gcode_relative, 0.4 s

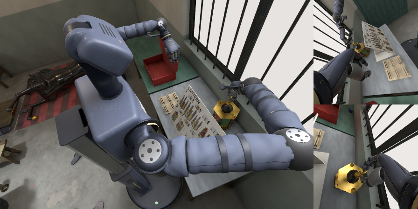R 593 -92 1057, 0 -1 -100, 65 76 -1, 27, tips 15 27 124, 24 67 125, 6 72 125, -10 40 66, -22 39 59. L 471 297 1127, 0 -7 -100, -1 100 -7, 7, tips 16 -31 125, 15 -62 126, 6 -44 75, -10 -40 66, -22 -39 60. Base. Camera 52 -373 1733, 21 57 -79, 85 -51 -14

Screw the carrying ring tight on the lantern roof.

T1 G91 G1 X0.0 Y0.3 Z0.0 A-0.1 B0.1 C30.1 S20.0
T1 M100 (thumb) -0.3 4.3 0.0
T1 M100 (index) 0.0 -5.0 0.1
